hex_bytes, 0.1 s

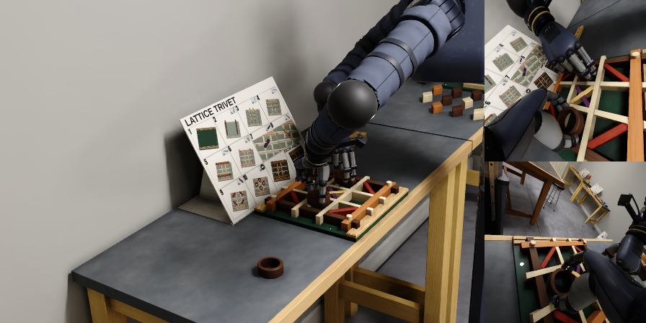R 233 802 1757, 3 100 -1, 15 -2 -99, 54, tips 15 12 125, 24 81 126, 6 81 125, -10 42 59, -21 40 53. L 148 802 1640, 0 100 1, 16 1 -99, 54, tips 16 -11 124, 24 -81 126, 6 -81 126, -10 -41 61, -22 -40 55. Base. Camera 866, -2 39 92, 100 6 0

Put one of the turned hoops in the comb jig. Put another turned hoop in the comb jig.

80380180780080080097F80080080080080080080080080080080080080080080080580080480080080096C800800800800800800800800800800800800800800800800800800
